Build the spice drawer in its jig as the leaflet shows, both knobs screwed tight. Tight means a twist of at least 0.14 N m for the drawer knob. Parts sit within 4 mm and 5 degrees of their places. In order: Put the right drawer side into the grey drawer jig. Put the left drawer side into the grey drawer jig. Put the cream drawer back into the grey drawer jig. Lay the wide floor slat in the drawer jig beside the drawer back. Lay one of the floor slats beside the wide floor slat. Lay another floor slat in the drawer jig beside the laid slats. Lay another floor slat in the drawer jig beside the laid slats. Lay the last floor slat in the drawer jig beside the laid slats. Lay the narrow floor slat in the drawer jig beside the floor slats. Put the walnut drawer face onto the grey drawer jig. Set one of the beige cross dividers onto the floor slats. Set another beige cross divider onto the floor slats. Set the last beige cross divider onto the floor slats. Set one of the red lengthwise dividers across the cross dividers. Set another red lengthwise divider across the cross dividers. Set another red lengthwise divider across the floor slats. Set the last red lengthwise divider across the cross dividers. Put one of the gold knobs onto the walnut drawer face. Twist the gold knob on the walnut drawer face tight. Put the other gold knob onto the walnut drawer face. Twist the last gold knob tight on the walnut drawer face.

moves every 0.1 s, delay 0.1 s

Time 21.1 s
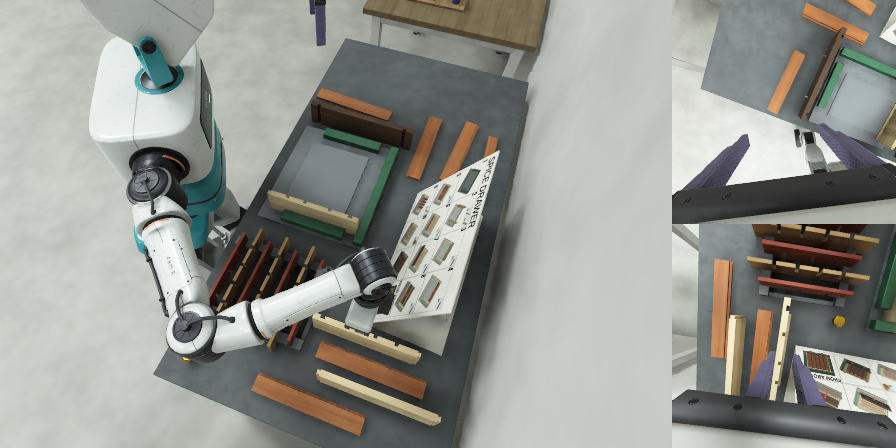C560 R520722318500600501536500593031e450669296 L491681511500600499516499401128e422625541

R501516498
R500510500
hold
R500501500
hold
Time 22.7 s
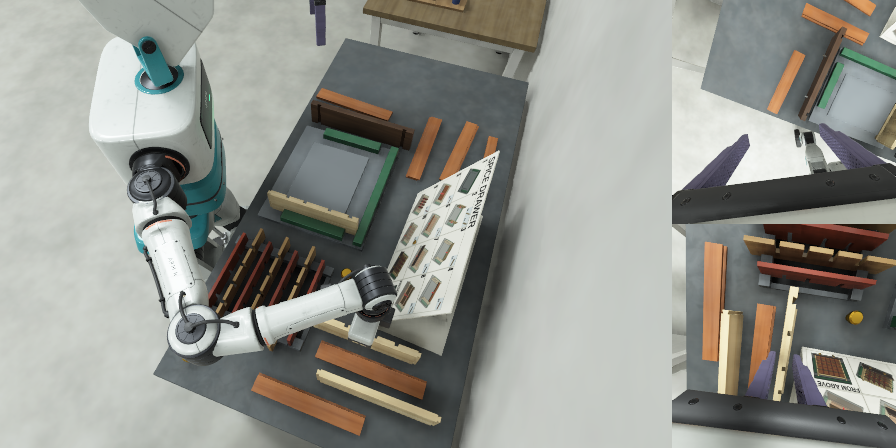C560 R521734316500600500536500593031e449671296 L491681511500600499516499401128e422625541

R500516499
R501514500
R501511500
R500508500
R500506500
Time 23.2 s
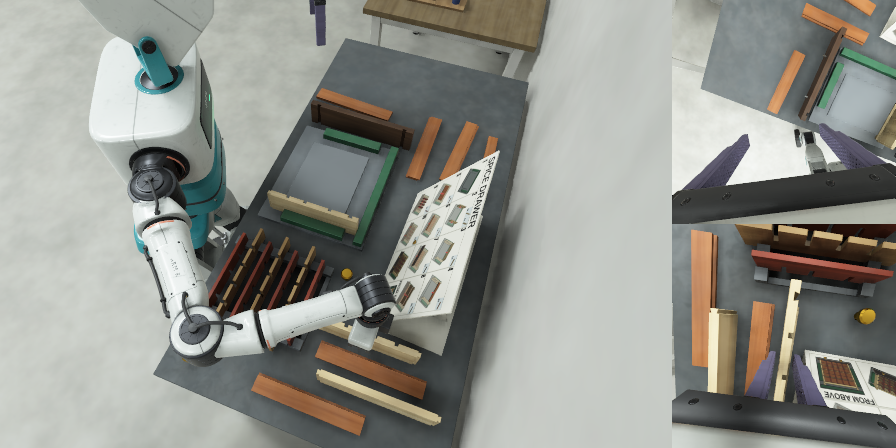C560 R521742315500600500537500593031e449673296 L491681511500600499516499401128e422625541

hold
hold
R500500500500500500469
hold
hold
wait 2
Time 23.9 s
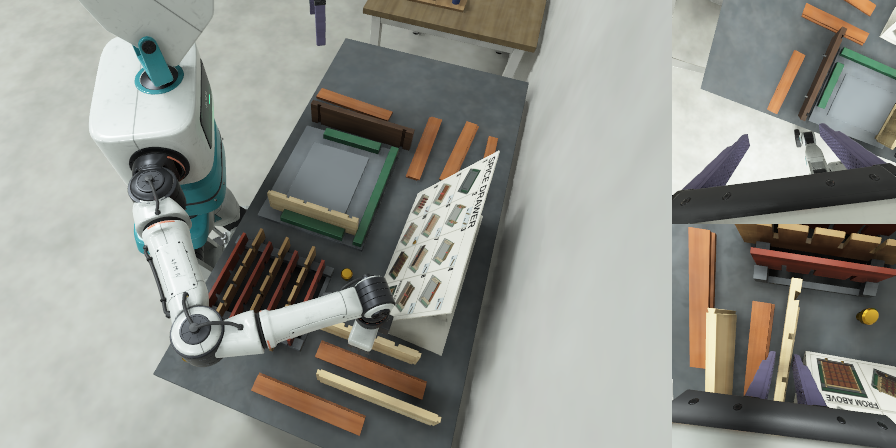C560 R522743315500600500537500593030e449673296 L491681511500600499516499401128e422625541

hold
hold
hold
R500492500
R501483500
R501470500
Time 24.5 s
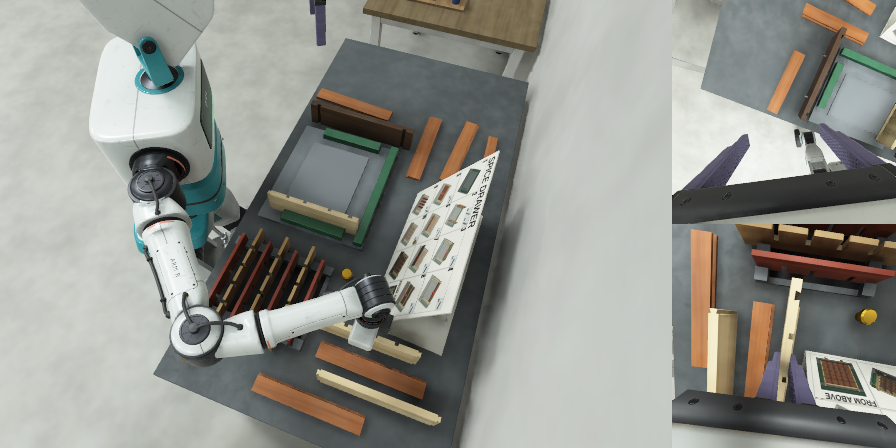C560 R522741315500600500537500593014e449673296 L491681511500600499516499401128e422625541

R499460501
R497453503
R492454506500501500500
R478466513500503500500
R464479519500505500500
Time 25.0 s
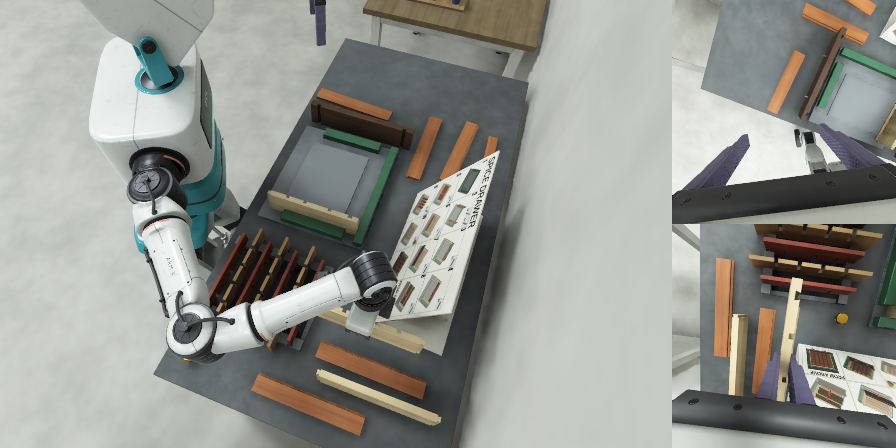C560 R519719317501600500538500592014e450669296 L491681511500600499516499401128e422625541

R457489523500507500500
R457494527501509501500
R463497531501512501500
R472499535501516501500
R482500536501519501500
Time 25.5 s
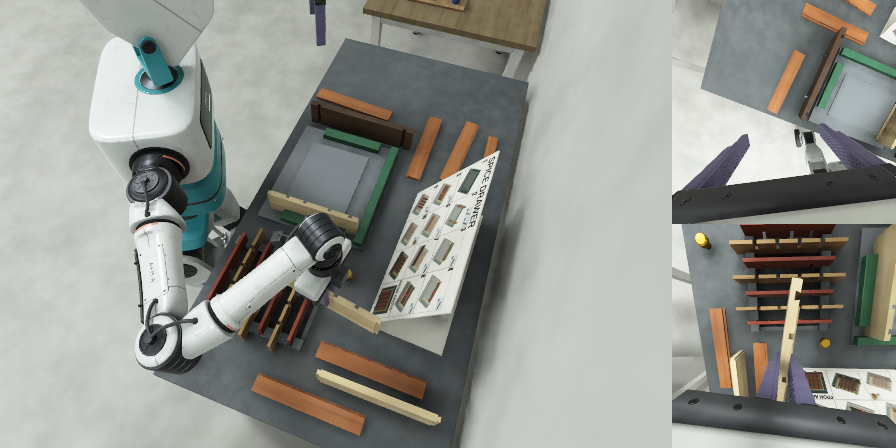C560 R498714331502600499554500584014e438670292 L491681511500600499516499401128e422625541

R491500536501519501500
R498500534501519501500e519494507
R502500532501519500500
R503500530501519500500
R502500528501519500500
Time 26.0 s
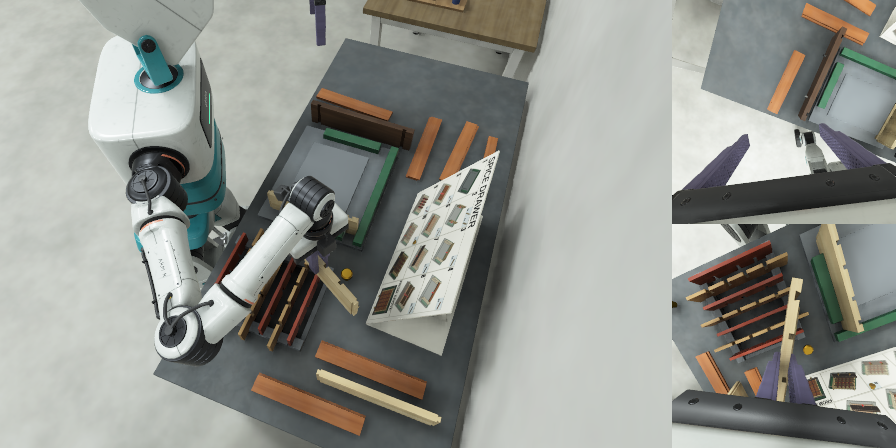C560 R496714350501600499580500560014e446668294 L491681511500600499516499401128e422624541

R502498528501519500500e519493510
R502498529501519500500
R502498530500519500500
R501499530500519500500
R501499529501519500500
